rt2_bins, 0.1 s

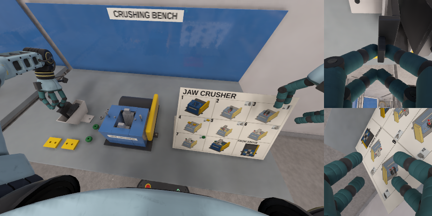R 331 -331 314, 0 -1 -100, 87 49 0, 36, tips 19 -26 131, 19 26 131, -19 26 131, -19 -26 131. L 418 570 123, -48 6 -88, -12 -99 0, 3, tips 18 13 130, 19 -6 130, -19 -6 130, -19 4 130. Camera 127 7 547, 60 5 -80, 9 -100 0

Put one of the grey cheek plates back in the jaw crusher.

0 128 128 128 128 128 128 171 128 128 128 128 128 128 128 128 128 128 128 128 128 129 129 128 128 128 255 129 132 132 128 123 135 128 123 135 128 133 135
